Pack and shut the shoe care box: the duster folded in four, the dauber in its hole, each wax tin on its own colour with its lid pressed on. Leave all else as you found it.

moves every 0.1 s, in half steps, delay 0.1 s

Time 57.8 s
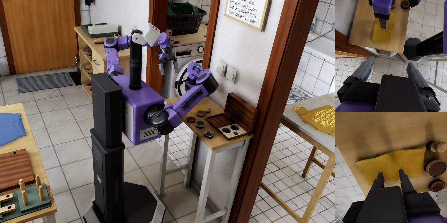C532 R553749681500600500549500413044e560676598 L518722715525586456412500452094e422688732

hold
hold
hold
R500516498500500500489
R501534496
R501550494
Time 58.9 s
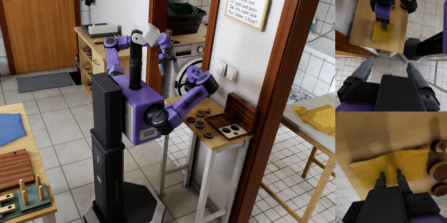C532 R552756680500600500549500413033e561679599 L518722715525586456412500452094e422688732

R500504500
hold
R500504500500500502490
R500504500500500502490
R500504500500500500490
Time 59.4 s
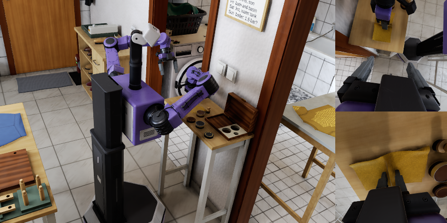C532 R552757680499600500549500413023e561679599 L518722715525587456412500452094e422688732

R500504500500500500490
R500504500500500500492
R500504500500500500493
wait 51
R500502500500500500530
hold
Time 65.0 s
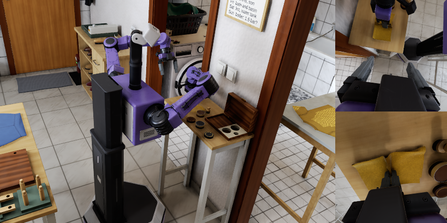C532 R552757680499600500549500413008e561679599 L518722715525587456412500452094e422688732

hold
hold
R502502500
R502496500
R502488500
R502482498
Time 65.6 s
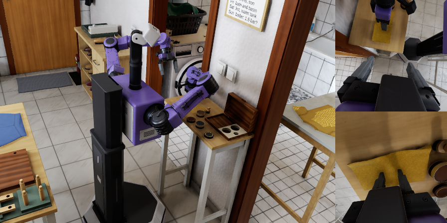C532 R552757680499600500549500413038e561679599 L518722715525586456412500452094e422688732

R502478498
R500484498
hold
hold
hold
